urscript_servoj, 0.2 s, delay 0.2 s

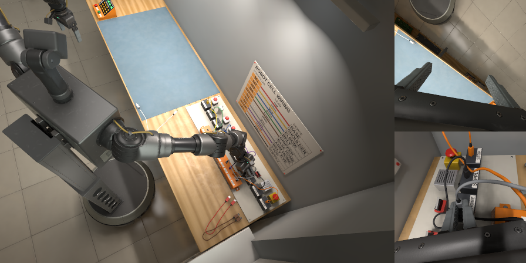R joints 67 43 -121 40 -59 -25 19, 476 -736 74, -9 -74 -66, -99 12 0, 11. L joints -15 128 20 129 -67 29 146, 367 436 442, 0 0 -100, 0 100 0, 110. Torso joints 855. Base. Camera -103 -585 1360, 42 18 -89, 59 -80 11
servoj([1.1622, 0.7451, -2.1093, 0.6944, -1.0262, -0.4448, 0.3262]) # right
rq_move(230) # right
servoj([-0.2588, 2.2291, 0.3543, 2.2435, -1.1622, 0.4985, 2.5558]) # left
rq_move(0) # left
set_torso([0.855])
set_base([0.000, 0.000, 0.0000])

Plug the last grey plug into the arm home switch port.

servoj([1.1011, 0.6928, -2.1042, 0.5667, -0.9765, -0.3885, 0.2801]) # right
rq_move(255) # right
servoj([-0.2685, 2.2406, 0.3641, 2.2429, -1.1559, 0.5021, 2.5671]) # left
set_base([0.000, 0.000, -0.0002])
